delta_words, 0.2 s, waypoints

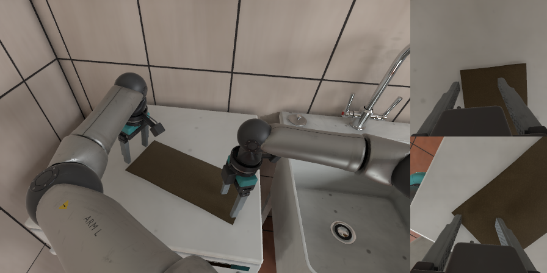R 71 526 309, -14 99 -5, -29 1 96, 59. L -198 491 454, -16 98 8, 47 1 88, 66. Camera 553, 1 69 73, 100 -1 0

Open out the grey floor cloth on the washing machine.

R down 9 tipaway 0 L tipaway 0
